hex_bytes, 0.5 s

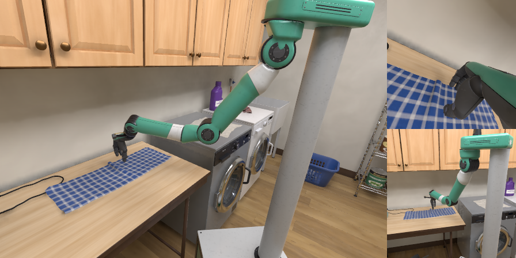R -365 583 1045, -1 100 3, -66 -3 75, 55, tips 21 20 153, 30 96 154, 6 96 154. Camera 1393, 3 35 94, 100 -8 0

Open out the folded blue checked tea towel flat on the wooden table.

BB37AF8F37FF7D155B880800800800800800800800800800
